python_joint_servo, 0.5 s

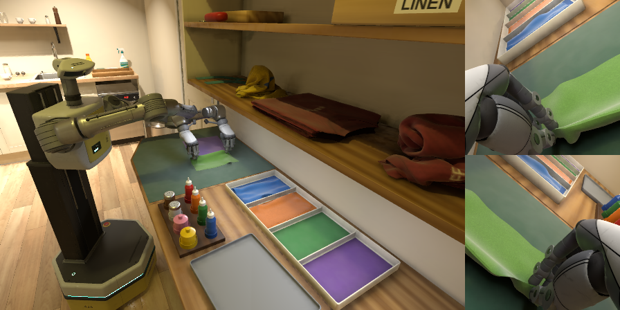R joints 110 4 -99 69 -93 97 -44, 560 127 40, 4 -6 -100, 58 -81 7, 0, tips 18 45 134, 25 60 136, 7 58 134, -11 47 60. L joints 50 45 -28 91 74 -73 -14, 739 227 39, 4 -6 -100, -61 79 -7, 0, tips 18 -47 133, 27 -60 137, 6 -51 133, -11 -47 61. Torso joints 581. Base. Camera 796 -1111 699, -2 89 -46, 100 3 2
right.servo_j([1.922, 0.075, -1.732, 1.196, -1.616, 1.696, -0.760])
right.gripper.move(0.000)
right.move_thumb(0.018, 0.045, 0.134)
right.move_index(0.025, 0.060, 0.136)
right.move_middle(0.007, 0.058, 0.134)
right.move_ring(-0.011, 0.047, 0.060)
left.servo_j([0.873, 0.780, -0.493, 1.586, 1.287, -1.279, -0.241])
left.gripper.move(0.000)
left.move_thumb(0.018, -0.047, 0.133)
left.move_index(0.027, -0.060, 0.137)
left.move_middle(0.006, -0.051, 0.133)
left.move_ring(-0.011, -0.047, 0.061)
torso.move(0.581)
base.move(0.000, 0.000, 0.000)

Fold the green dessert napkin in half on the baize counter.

right.servo_j([1.926, 0.079, -1.730, 1.201, -1.614, 1.699, -0.760])
right.move_thumb(0.019, 0.060, 0.129)
right.move_index(0.024, 0.051, 0.132)
right.move_middle(0.006, 0.051, 0.131)
right.move_ring(-0.011, 0.046, 0.060)
left.servo_j([0.886, 0.777, -0.492, 1.563, 1.292, -1.281, -0.255])
left.move_thumb(0.019, -0.061, 0.128)
left.move_index(0.024, -0.048, 0.132)
left.move_middle(0.006, -0.047, 0.131)
